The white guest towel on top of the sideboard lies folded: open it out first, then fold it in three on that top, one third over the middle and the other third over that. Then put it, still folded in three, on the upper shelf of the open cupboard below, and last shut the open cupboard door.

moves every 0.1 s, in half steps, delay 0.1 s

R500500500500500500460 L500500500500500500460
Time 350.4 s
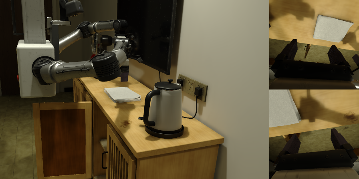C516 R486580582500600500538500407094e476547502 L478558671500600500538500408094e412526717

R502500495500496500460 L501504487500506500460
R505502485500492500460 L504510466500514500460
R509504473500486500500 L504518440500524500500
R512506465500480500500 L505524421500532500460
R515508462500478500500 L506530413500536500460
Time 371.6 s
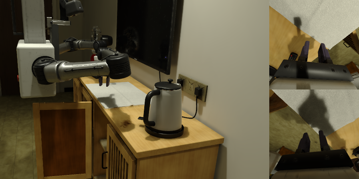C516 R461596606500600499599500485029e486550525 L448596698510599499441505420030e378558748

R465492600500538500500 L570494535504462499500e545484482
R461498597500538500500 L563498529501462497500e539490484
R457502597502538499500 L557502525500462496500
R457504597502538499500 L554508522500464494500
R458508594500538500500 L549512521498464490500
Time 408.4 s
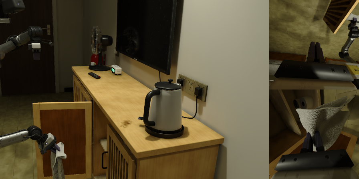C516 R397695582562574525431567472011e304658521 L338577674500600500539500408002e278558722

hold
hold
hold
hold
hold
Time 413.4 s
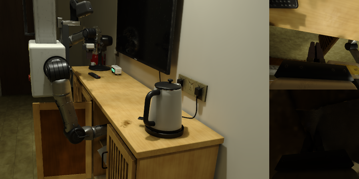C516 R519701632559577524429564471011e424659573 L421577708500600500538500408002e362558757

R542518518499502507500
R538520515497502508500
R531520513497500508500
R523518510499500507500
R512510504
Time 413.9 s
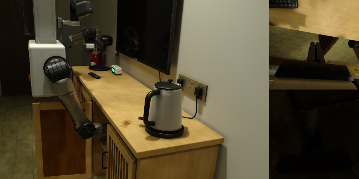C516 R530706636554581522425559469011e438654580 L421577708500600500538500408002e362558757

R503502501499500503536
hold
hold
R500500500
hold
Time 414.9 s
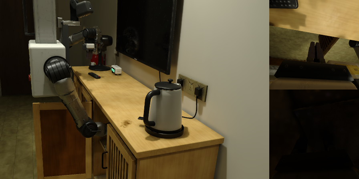C516 R531706637553582522424558469047e440653581 L421577708500600500538500408002e362558757

hold
hold
R495486498
R490468496501500497500e488508485
R475450491503500492500
R458444480504500490500
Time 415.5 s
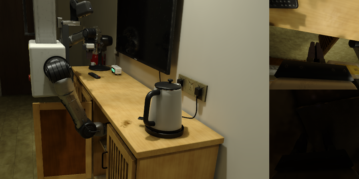C516 R529702636554581522425559469047e439654580 L421577708500600500538500408002e362558757

R435454472506500487500
R417470464506500487500
R407482462506500487500e398522448
R409488461506500487500e401516447
R425492468504500490500e416508456
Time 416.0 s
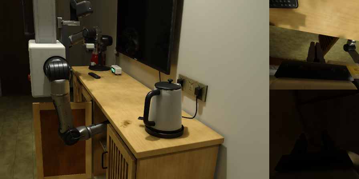C516 R510692628563573526432568472047e418660570 L421577708500600500538500408002e362558757

R444496477503500492500e436502469
R470498488
hold
hold
hold
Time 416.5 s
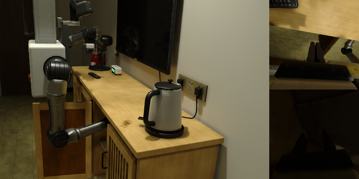C516 R500691624566570527435572474047e404661563 L421577708500600500538500408002e362558757

B499500500
B494500500
B484500500
B472500499
B460500499
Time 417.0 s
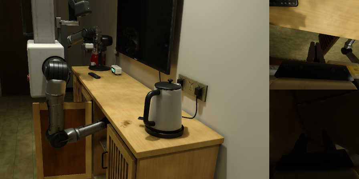C516 R498691623567569527436572474047e401661562 L418576707500600500538500408002e359558756

B450501499
B442501498
B437500498
B434499498
B432499498
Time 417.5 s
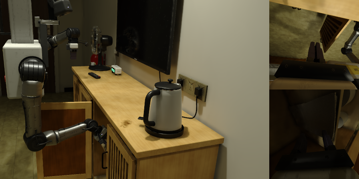C516 R470691611566570527435572474047e377661552 L391577696500600500538500407002e336558746

B432500498
B435500499
B440500499
B448500499
R507498501499500498500 B456499498
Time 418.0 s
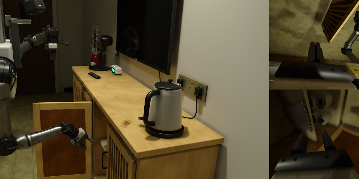C516 R438691597566570527435572474047e344661538 L360577682499600500537500407002e304558733

B466499499
B478500499
B490500500
hold
hold
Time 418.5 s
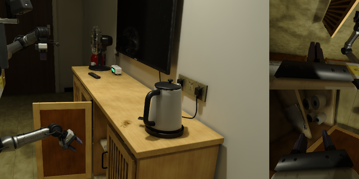C516 R426691592567570526435572474047e329661532 L348577677499600500537500407002e290558727

hold
hold
hold
hold
hold
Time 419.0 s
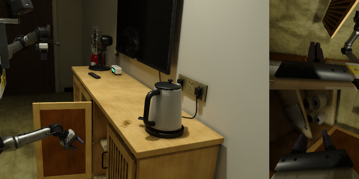C516 R427691592567570526435572474047e330661532 L349577677499600500537500407002e291558727

hold
hold
hold
L502506499499508498500
L506512500499518496500
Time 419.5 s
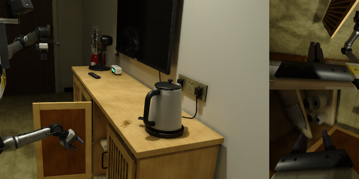C516 R427691592567569526435572474047e330661532 L349577677500600500537500407002e290558727

R501498497 L509518501499528492500
L511522500498534490500
R500498494 L510526498496536489500
R500498494 L510528498496536489500
R501496491497498499500 L511528496497536488500
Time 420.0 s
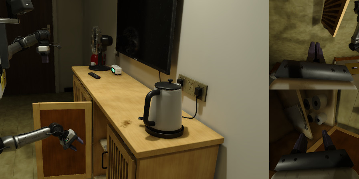C516 R427691591567569526435572474047e330661532 L352582677507600496510496401002e288561727

R503494490 L513528495497538486500
R502494488 L512530493497538486500
R501494487500498500500 L510532492495536487500
R500492483 L511534489495536487500
R503490480497498499500 L511536489494534485500
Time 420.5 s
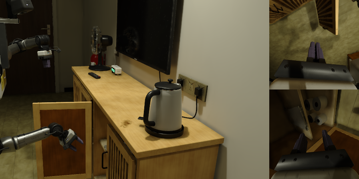C516 R427689589567569527436572472047e330661529 L355591675516598489475493403002e283564727

R504488477497496499500 L512538487493534483500
R503488475497496499500 L511540485493534483500
R503486469497496499500 L512542482493534483500
R503484464497496497500 L513546480493534481500
R505480459497496497500e508498456 L514552475490532480500
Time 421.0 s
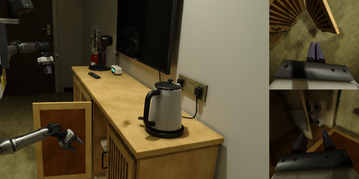C516 R428686582567569527438572469047e330661523 L358601671525594477445494416002e279568726

R506480455495496498500 L515556473489530478500
R506476446495494498500 L515562468487528477500
R507472437494492496500 L516568465484526476500
R508468428494492496500 L517576461481522475500
R508466417492492497500e513482413 L517582457480518476500
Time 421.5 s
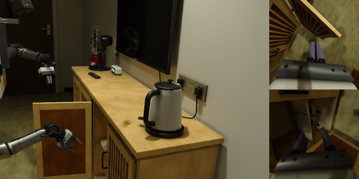C516 R429679568567568528442572462047e332660510 L362617663534584458425498434002e277572726

R508464406491492495500e512474400 L515582457476512477500
R509462399493490492500e507464394 L514578460477506481500e520530501
R508464396493490492500e502456392 L509570464479502485500
R507464394493492492500e499446390 L507562465480502487500
R506466392493492492500 L507556463481500486500
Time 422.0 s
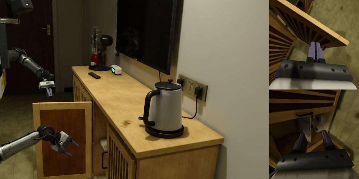C516 R431670542569567528450572453047e334652484 L365638652544567440419500441002e281580726

R505468395492490490500 L508548456481498486500
R504472402490490491500 L513534445484492487500
R500476414491490493500 L515518434486490486500
R499482432491492495500 L517506429486488486500
R497488449492494497500 L517500429487486490500
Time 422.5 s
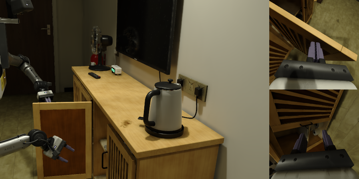C516 R431662517571564530459571443047e331635459 L368647638554551433422501437002e288593723

R497494465493496499500 L522500426490484491500
R498496479 L529498426491482493500
R501500491497498499500 L541498419493476494500
R501500497 L553498412499472496500
R501500497500500500500 L563500408500468500500
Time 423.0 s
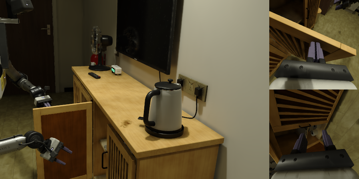C516 R431661511571564529462569439047e330627452 L376647618568542440434500425002e288623709

L570500410503466501500
L576500416503468501500
L582498424502470499500
L588498435500468500500
L595500441500468500500
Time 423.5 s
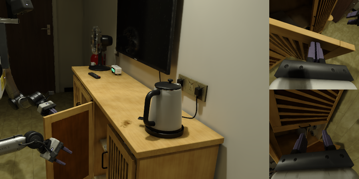C516 R431661510571564529462569439047e330627452 L395646596582542462458500409002e300653671

L600500447502470499500
L605500456502470499500
L607500466502470499500e575494397
L607500477503470501500e578484409
L607498488502470499500e578476420
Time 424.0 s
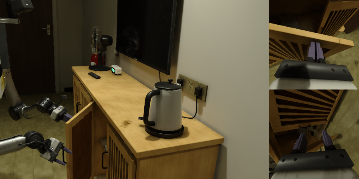C516 R431661510571564529462569439047e330627452 L421647585590542487485500401002e317658639

Re504494494 L605498493500472500500e583468443
L594498499502476499500e589460480
L582498506502480499500e588456504
L570498513502482499500e576456508
L559498513502484499500e559464496
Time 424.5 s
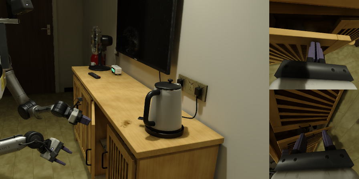C516 R431661510571564529462569439047e331626451 L446647584590542508509499400002e338650627

L545498510500488500500e540474488
L532500509501492502500
L517500506
L506500504500498500500
hold
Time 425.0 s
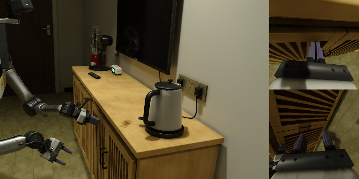C516 R431661510571564529462569439047e331626451 L455647586589542516517500401002e348643625

hold
hold
L504500500
L510500503
L513500506
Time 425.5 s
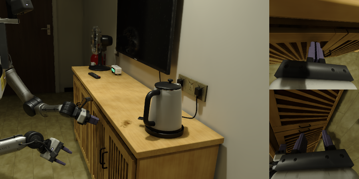C516 R431661510571564529462569439047e331626451 L455647586589542516518500402002e348643625

L511500506
L510500504
L510500504
L510500504
L510500504
